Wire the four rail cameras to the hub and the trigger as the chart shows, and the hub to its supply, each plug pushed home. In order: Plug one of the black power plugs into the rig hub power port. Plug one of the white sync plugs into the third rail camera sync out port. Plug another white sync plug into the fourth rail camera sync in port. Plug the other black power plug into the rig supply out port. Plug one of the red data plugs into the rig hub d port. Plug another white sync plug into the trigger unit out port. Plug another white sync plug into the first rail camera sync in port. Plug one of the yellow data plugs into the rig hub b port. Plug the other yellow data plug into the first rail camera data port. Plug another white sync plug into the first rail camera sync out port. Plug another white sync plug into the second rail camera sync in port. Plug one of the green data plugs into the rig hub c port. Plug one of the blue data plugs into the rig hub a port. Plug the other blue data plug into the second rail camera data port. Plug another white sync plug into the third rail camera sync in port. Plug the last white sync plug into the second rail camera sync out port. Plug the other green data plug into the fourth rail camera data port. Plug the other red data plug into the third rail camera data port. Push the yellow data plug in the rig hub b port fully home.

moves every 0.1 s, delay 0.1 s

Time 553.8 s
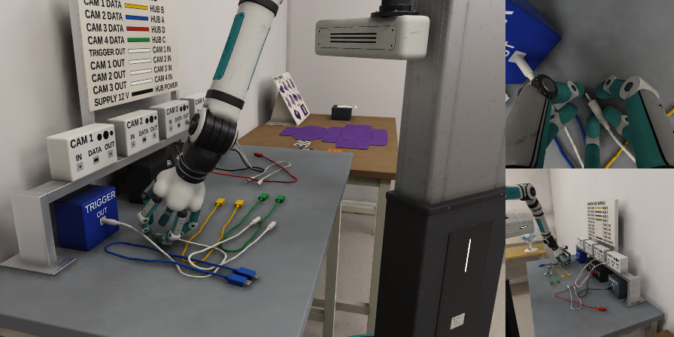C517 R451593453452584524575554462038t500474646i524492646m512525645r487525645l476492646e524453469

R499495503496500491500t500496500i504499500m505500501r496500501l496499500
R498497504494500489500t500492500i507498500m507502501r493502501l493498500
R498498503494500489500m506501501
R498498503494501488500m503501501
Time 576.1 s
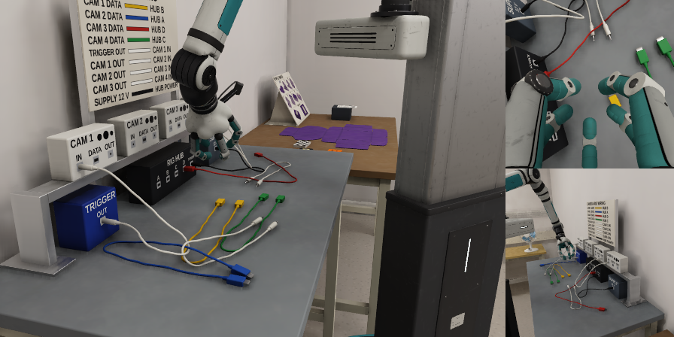C517 R477567504512576564486565425045t500469646i529491646m518524647r482525647l471491646e520433487

R502532503t500495500i505499500m503504500r497504500l495499500
R501521501499501500500t500495500i505499500m503504500r497504500l495499500
R501512500
R501507500
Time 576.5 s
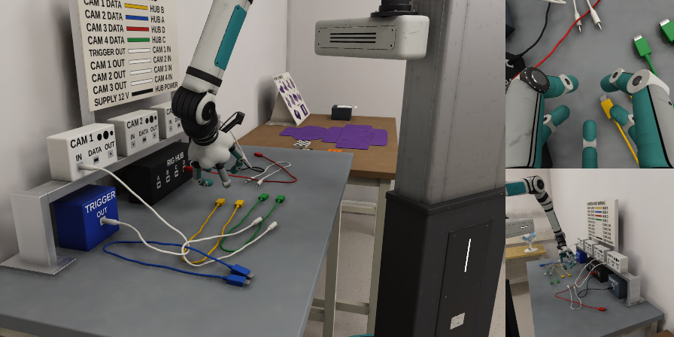C517 R478582506515576564484565426054t500464646i533489646m520528647r479528647l467489646e516446486

R501503500
hold
hold
hold
R501511501t500503500i497501500m498498500r502498500l503501500
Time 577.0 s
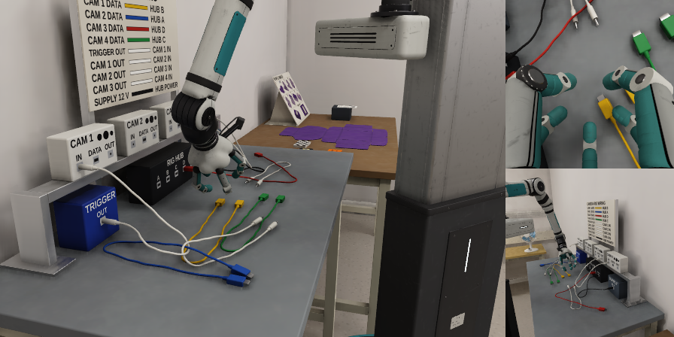C517 R478584506515576563483565426059t500462646i536489646m522530647r478530647l464489646e515447486

R502522502500499500500t500502500i497501499m498497499r502497499l503501499
R502525501t500505499i492502498m495493498r505493498l508502498
R501520499500499501500t500501500i498500500m499498500r501498500l502500500
R501513499t500504501i497501501m498498501r502498501l503501501
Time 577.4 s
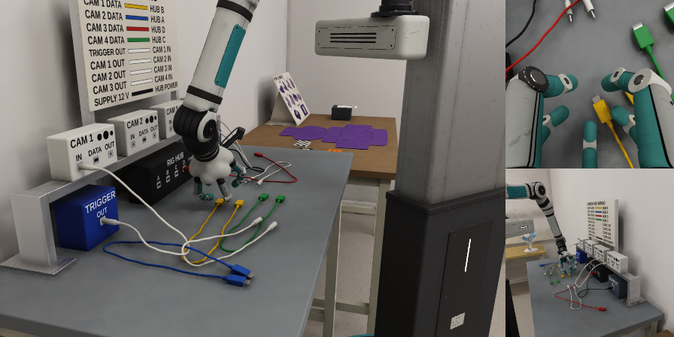C517 R478592506514576564484565426052t500465646i532490646m520527646r480527646l468490646e514454485

R501507498t500505501i498501501m499498501r501498501l502501501
R501505497i497501501m497497501r502497501l503501501
R501506496t500506500i495502500m496497501r503497501l505502500
R501506497t500505500i492502500m496499501r503499501l508502500
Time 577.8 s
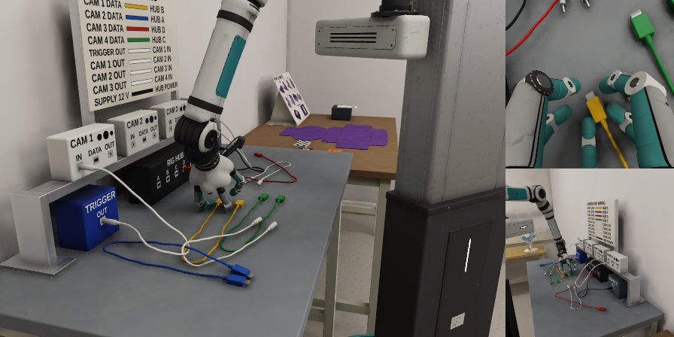C517 R478596505513576564484565426041t500470647i529491647m518521646r482521646l471491647e514458484

R501505498t500506500i494502500m496499501r504500501l506502500
R501504499t500508500i493502500m499505502r501505502l507502500
R501505500t500507500i495502500m499506502l505502500
R501505501t500506500i495502500l505502500
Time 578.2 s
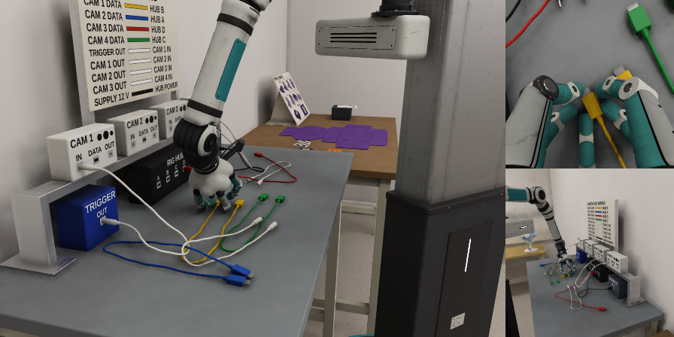C517 R478597503513576564484565426027t500477647i522493647m515513645r484514645l478493647e514460484

R501505501t500505500i494502500l505502500
Rt500501499i498501499m497506502r502506502l502501499
R502502502t500503498i495502497m494503501r505503501l505502497
R502500502t500505497i493502495m492500499r507501499l507502495
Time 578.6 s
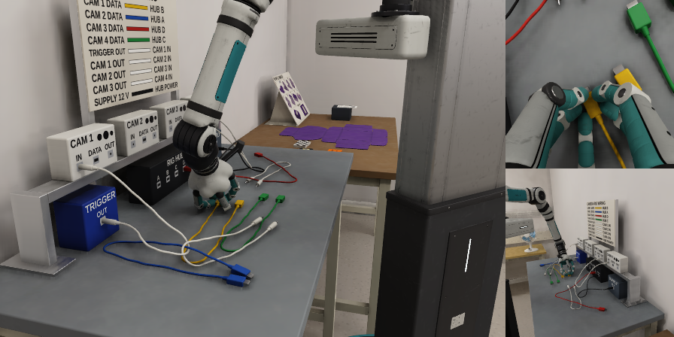C517 R478598503513576564484565426021t500484647i516495647m516511644r484511644l483495647e514461484

R502497502
R502495503
R501492502t500501499
R501490501
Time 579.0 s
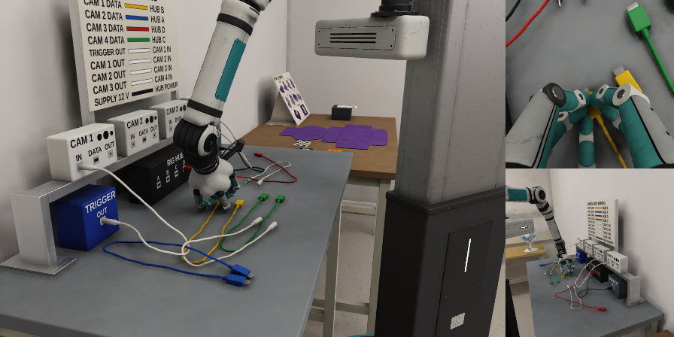C517 R478597504513576564484565426018t500488644i511497643m515512645r485513644l489497643e514459484

R501490500
R501490500
R502491500
R501494501
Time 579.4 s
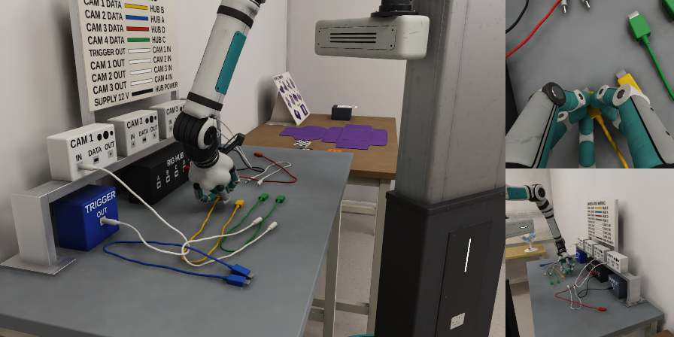C517 R478593504513576564484565426018t500488644i511497643m515512645r485513644l489497643e515456484

R501497501
R501498501
hold
hold
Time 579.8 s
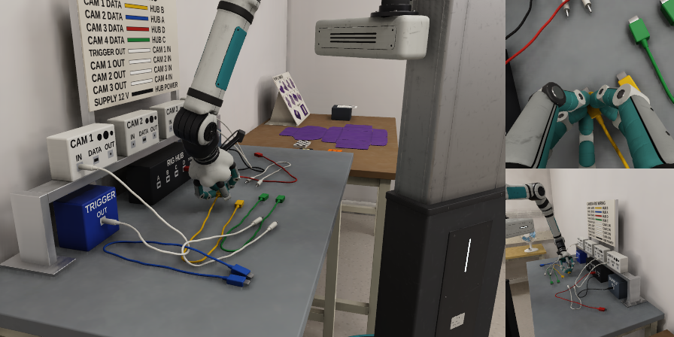C517 R478591504513576564484565426018t500488644i511497643m515512645r485513644l489497643e515454484

hold
hold
R499484502500491500500t500502499i497501498m492498496r508498497l503501498
R497470505501482500500t500507496i491503494m488492492r512492493l509503494
R495469507502474500500t500509495i487504492m486489490r514489491l513504492
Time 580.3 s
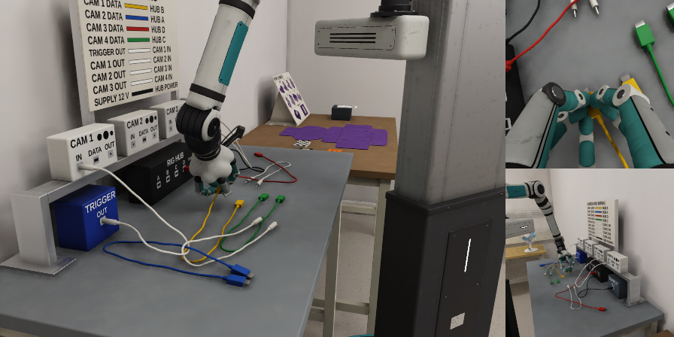C517 R477587504508576565491565425017t500489644i510497642m514511644r485513644l489497642e515451484

R495478510504469500500t500508495i487503492r514489491l513503492
R494488511505466501500i488503492r514490491
R494495511505466502500
R494500510505468503500
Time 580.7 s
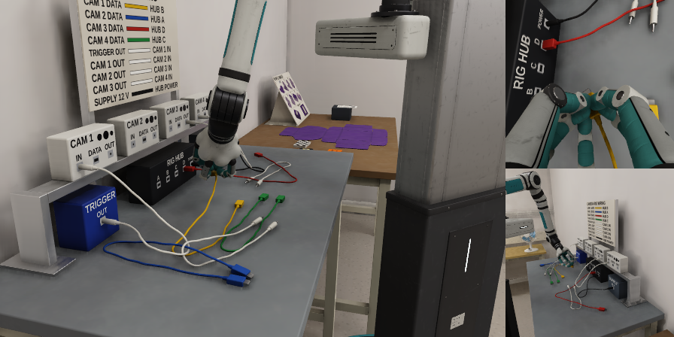C517 R474579508477572565524569432014t500491642i509498642m513510643r484510644l492499640e519438483

R495501510505470503500
R495501510504470503500
R495501510504471504500
R493502511503471504500
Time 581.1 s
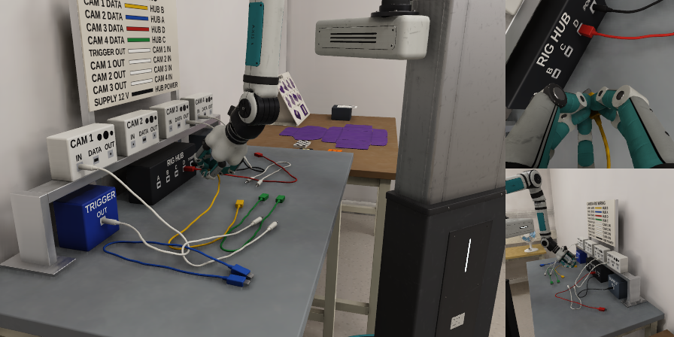C517 R470579512447567552548574454014t500491642i509498642m513510643r484510644l492499640e519437485

R488504513502472504500
R483507516502473505500
R477511516501479504500
R473514514500487503500
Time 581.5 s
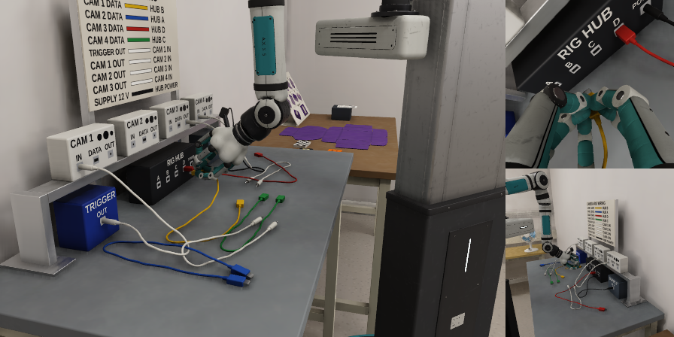C517 R464582516427562529558579478013t500491642i509498641m513509643r484510644l493499640e513440497

R476512510500494502500
R484508506500497501500
R491504503
R496502502
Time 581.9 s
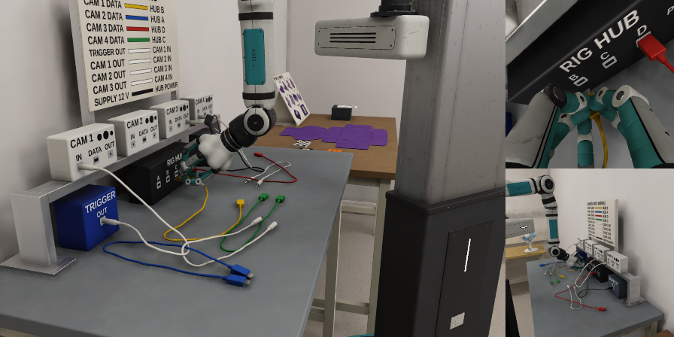C517 R455587520424561523558580483013t500491642i509498641m513509643r484510644l493499640e509447506

R498500501
hold
hold
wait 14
R499500499501500502500
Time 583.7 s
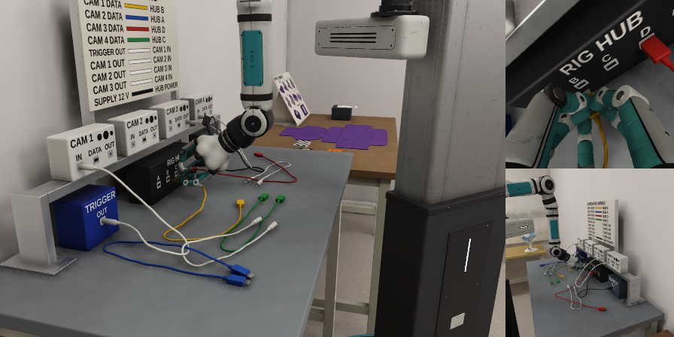C517 R454587520424560523558580483013t500491642i509498641m513509643r484510644l493499640e509448507

R498500498501501505500
R498500498502501506500
R499500498502501505500
R498500499
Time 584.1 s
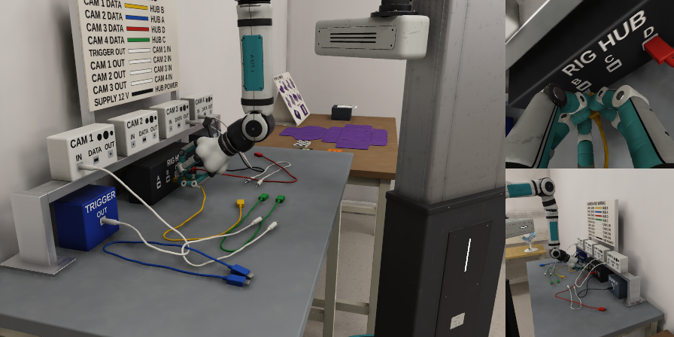C517 R452587519421556524554583484013t500491642i509498641m513509643r484510644l493499640e509451505

R497500500
R496499501
R497499501
hold
